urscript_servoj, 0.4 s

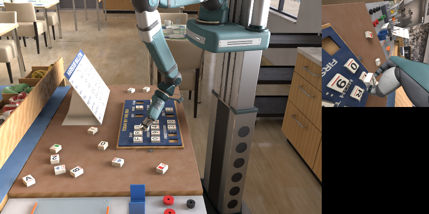R joints -22 82 127 -72 -51, 379 111 887, 43 -33 -84, 49 87 -10, 15, tips 15 25 125, 15 66 126, 7 44 68. Torso joints 916. Base. Camera 635 1239 1540, -25 -86 -44, -96 27 2
servoj([-0.3846, 1.4342, 2.2153, -1.2633, -0.8941])
rq_move(215)
set_thumb([0.015, 0.025, 0.125])
set_index([0.015, 0.066, 0.126])
set_middle([0.007, 0.044, 0.068])
set_torso([0.916])
set_base([0.000, 0.000, 0.0000])

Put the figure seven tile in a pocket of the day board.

servoj([-0.5385, 1.6148, 2.3154, -1.4580, -0.8407])
rq_move(254)
set_thumb([0.015, 0.031, 0.124])
set_index([0.015, 0.060, 0.125])
set_middle([0.007, 0.044, 0.067])
set_base([0.000, 0.000, 0.0001])
